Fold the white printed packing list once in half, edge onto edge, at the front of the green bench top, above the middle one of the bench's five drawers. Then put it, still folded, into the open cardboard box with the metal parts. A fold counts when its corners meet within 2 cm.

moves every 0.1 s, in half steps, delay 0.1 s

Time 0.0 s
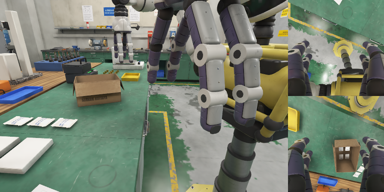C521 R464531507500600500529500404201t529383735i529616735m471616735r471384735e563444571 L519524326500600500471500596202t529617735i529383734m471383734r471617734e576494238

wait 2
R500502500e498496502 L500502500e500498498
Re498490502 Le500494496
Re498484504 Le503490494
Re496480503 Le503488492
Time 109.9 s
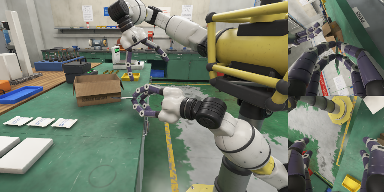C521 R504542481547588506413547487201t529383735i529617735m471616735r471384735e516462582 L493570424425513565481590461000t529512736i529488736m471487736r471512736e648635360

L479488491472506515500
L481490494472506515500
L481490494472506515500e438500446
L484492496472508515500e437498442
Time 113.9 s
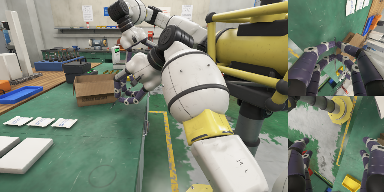C521 R504542481547588506413547488201t529383735i529617735m471616735r471384735e515461582 L475561418443569544431430520000t529512735i529488736m471488735r471512736e546569284

L496524500479516504500
L496528500481516504500
L498530500482514502500
L498532500486512500500
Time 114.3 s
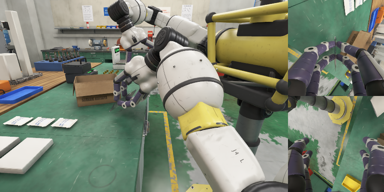C521 R504542481547588506413547488201t529383735i529617735m471616735r471384735e515462582 L474567417446574540437433538000t529512735i529488736m471488735r471512736e544563284

L500532500490508499500
L500526500
hold
hold
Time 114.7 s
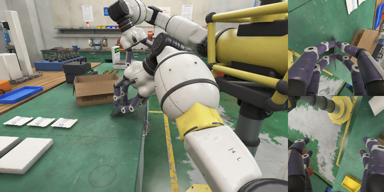C521 R504542481547588506413547488201t529383735i529617735m471616735r471384735e516462582 L474573417448576538439435545000t529512735i529488736m471488735r471512736e543562283

hold
L500500500
L500504500
L500508500
Lt501492496i500512494m500510495r500490495
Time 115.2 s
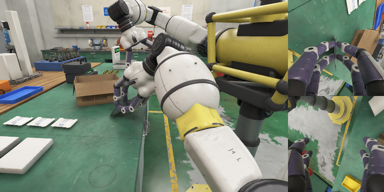C521 R504542481547588506413547488201t529383735i529617735m471616735r471384735e516462582 L474573417448576538439435545000t529512735i529488736m471488735r471512736e544563283

Lt501499498i500503497m500502498r500498498
Lt501504499i500496499m500496499r500504499
Lt500505499i500495499m500495499r500505499
Lt500505500m500495500r500505500
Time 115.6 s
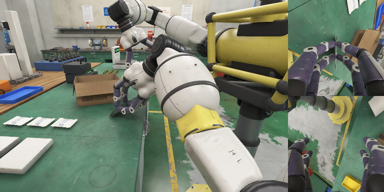C521 R504542481547588506413547488201t529383735i529617735m471616735r471384735e516462582 L474574417448576538439435545000t530513734i529487735m471487734r471513735e544563283

Lt500502500m500498500r500503500
Lr500501500
Lt500505500i500494500m500494500r500506500
hold
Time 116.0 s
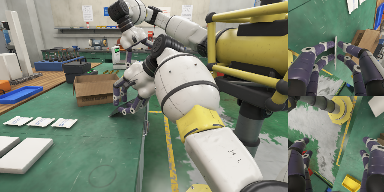C521 R504542481547588506413547488201t529383735i529617735m471616735r471384735e516462582 L474574417448576538439435545009t530517734i529483734m471483734r471517734e544563283

hold
hold
Lt500506500i500494500m500494500r500506500
L502500498t500506500i500494500r500506500
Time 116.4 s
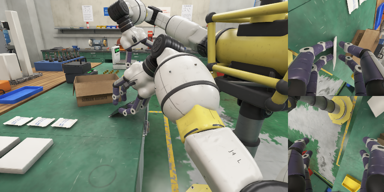C521 R504542481547588506413547488201t529383735i529617735m471616735r471384735e516462582 L474574417448576538439435545020t530522734i529477734m471477734r471523734e544563283

L504500497t500506500i500494500m500494500r500506500
L511500491t500504500i500496500m500496500r500504500
L518500488
L524498483
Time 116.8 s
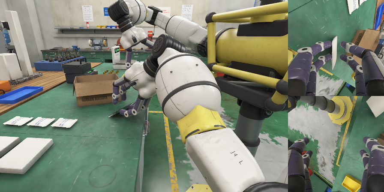C521 R504542481547588506413547488201t529383735i529617735m471616735r471384735e516462582 L475574417448576538439435545033t530529734i529471734m471471734r471529734e544563282

L529498479
L535494476502500502500
L538492472503500504500
L538492472505500507500
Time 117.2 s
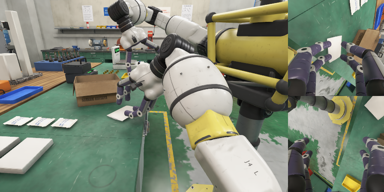C521 R504542481547588506413547488201t529383735i529617735m471616735r471384735e516462582 L482573412446575539439434545035t530531734i529470734m471470734r471530734e547565277

L533494476505500509500
L520498486503500504500
L507500495502500500500
hold
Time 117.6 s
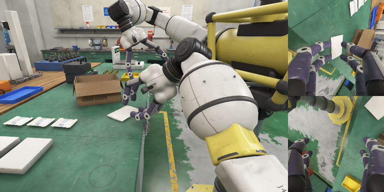C521 R504542481547588506413547488201t529383735i529617735m471616735r471384735e516462582 L488571407442570541443429542035t530531734i529470734m471470734r471530734e553568270

hold
L500498500503502504500
L504498502507502509500t500501500i500499500m500499500r500501500
L508498503510504513500
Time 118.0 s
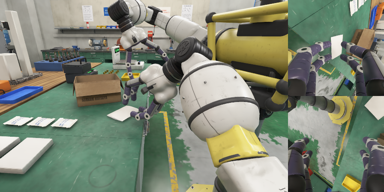C521 R504542481547588506413547487201t529383735i529617735m471616735r471384735e516462582 L488571408442570542444428541036t530531734i529470734m471470734r471530734e554569269

L512498503512504516500t500502500i500498500m500498500r500502500
L516500504514506516500
R500500496 L519500506514506518500i500498500m500498500r500502500
R504500482 L521502509516506520500t500501500
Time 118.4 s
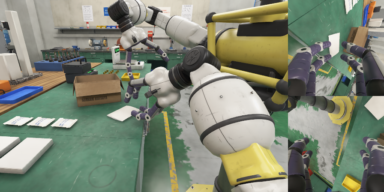C521 R504542481547588506413547488201t529383735i529617735m471616735r471384735e516462582 L490570409437560549452420537039t530532734i529468734m471468734r471532735e562576265

R510498467 L523504509518506520500
R511498455 L527506511518506520500i500499500r500501500
R512496451 L529506514518504520500
R508498465 L525506513514504516500e562546487
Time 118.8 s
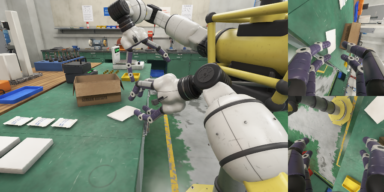C521 R506542475547588506413547488201t529383735i529617735m471616735r471384735e513459577 L494570411432545558466411529041t530533734i529467735m471467734r471533735e574586260

R503500476 L515506508509502511500e543530491
R500500486 L509504505505500507500e529520495
R501500488 L509506505505500505500e524522501
R501498488 L513502510505502505500e538548521
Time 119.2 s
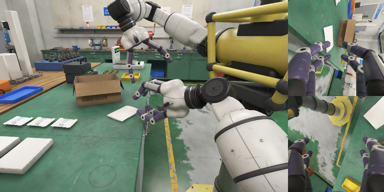C521 R507542469547588507413547488201t529383735i529617735m471616735r471384735e510456572 L498571413429535561474406523042t530533734i529466735m471467734r471534735e584594259

R502500486 L514500516505502507500e562586556
R502500486 L512498514505502507500e581606580
R502500486 L508504503505498507500e596610592
R502500484 L506508497505496507500e607604600
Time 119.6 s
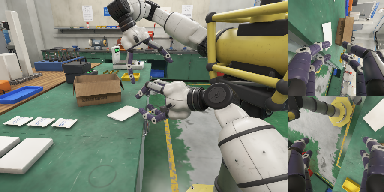C521 R507542466547588506413547488201t529383735i529617735m471616735r471384735e509455570 L501570416429530564478405521042t530533734i529466735m471467734r471534735e594608268

R500500482 L512510503507496507500e616598609
R500500480 L515512506507496507500e623590616
R500498480 L514512504507496509500e620572607
R500498480 L514512504507496509500e605550581
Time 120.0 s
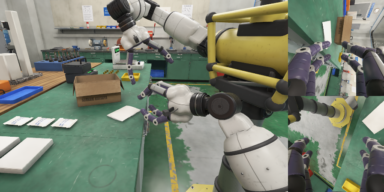C521 R507542462547588506413548488201t529383735i529617735m471616735r471384735e508454567 L503572416428525565482403517042t530533734i529466735m471467734r471534735e616627288

R501498478 L513512506507496509500e590534557
R499500474 L517512508509496509500e592530559
R498500468 L525516511509494509500e615530582
R498500464 L529520512509494509500e628524592
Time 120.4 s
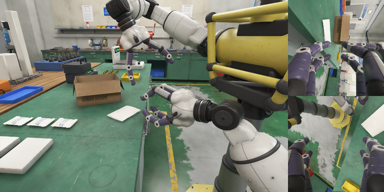C521 R507542457547588506413547488201t529383735i529617735m471616735r471384735e506452563 L506574418426517566488401512042t530533734i529466735m471467734r471534735e635635301

R493506457 L531526514509492509500e636514589
R482518447 L535538514509492511500e645504584
R475530443 L535544514509492511500e644494574
R471540444 L531544512509492509500e626486560
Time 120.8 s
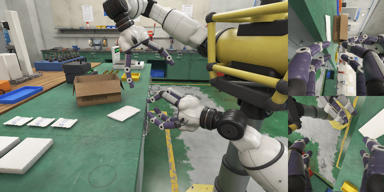C521 R505543448547588506413548488201t529383735i529616735m471616735r471384735e501450553 L512579420423508563494400506042t530533734i529466735m471467734r471534735e662638318

R468548450 L525542509507492507500e603480551
R467552458 L521542507504492502500e587480549
R472552466 L518536502502492500500e571480547
R477552475 L512532499502494500500e557482543
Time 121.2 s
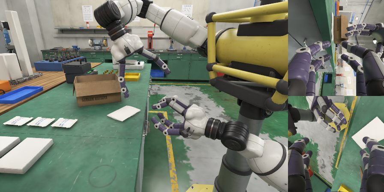C521 R499553437548587507414549488201t529383735i529617735m471616735r471384735e494453541 L518587422419501559500400501042t530533734i529466735m471467734r471534735e685634329

R480546483 L506524499502496500500e538488533
R484544486 L502512498500498500500
R487542488
R491540493
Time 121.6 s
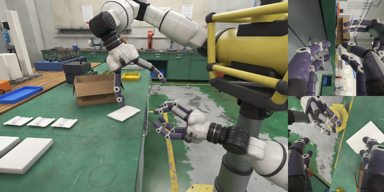C521 R494563433548587507413549488201t529383735i529617735m471616735r471384735e490457535 L519593421417499556501400500042t530533734i529466735m471467734r471534735e693632335

R492536497
R496532500
R500528500
R500522502
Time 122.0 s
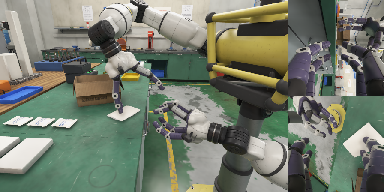C521 R493571432548588506413548488201t529383735i529617735m471616735r471384735e487460533 L519592421417500556500400500042t530533734i529466735m471467734r471534735e693632336

R500514500
hold
R504502500m500501500
R506500501
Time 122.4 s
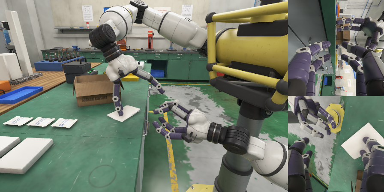C521 R493574432547588506413547488201t529383735i529616735m471616735r471384735e487461533 L519592421417500556500400500042t530533734i529466735m471467734r471534735e693632335

R512500499i500501500
R516502498
R522502499
R526502501i500499500
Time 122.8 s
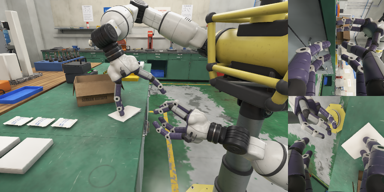C521 R495574431546588506412547488201t529383735i529617734m471617735r471384735e487460533 L519592421417500556500400500042t530533734i529466735m471467734r471534735e693632335

R528502501
R528502499e499506506
R531500498e498506504
R532500500m500499500
